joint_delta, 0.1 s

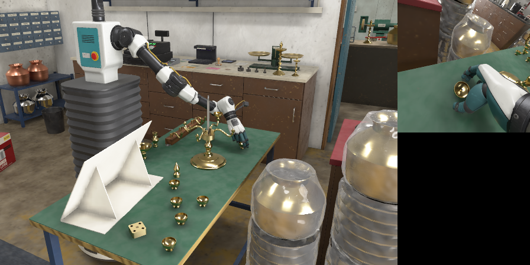R joints -14 52 60 21 -69 138, 161 -753 31, 17 -20 -97, -77 -64 -1, 68, tips 15 5 124, 24 88 125, 6 88 125, -10 41 66, -21 39 60. Torso joints 384. Base. Camera -1406 -1287 740, 83 42 -37, 45 -89 -1

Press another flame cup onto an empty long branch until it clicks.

R499500500498500502500t500500500i500500500m500500500r500500500l500500500
